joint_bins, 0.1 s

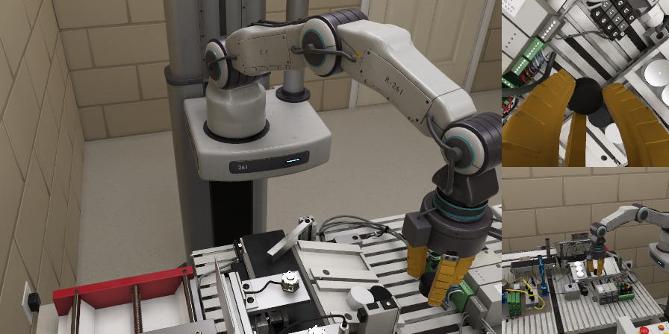R joints -18 60 46 74 138, 605 177 98, 0 0 -100, 87 -50 0, 36. Torso joints 530. Camera 1014 -198 652, -80 19 -57, 24 97 0

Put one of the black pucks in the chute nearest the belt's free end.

128 123 137 124 120 76 128
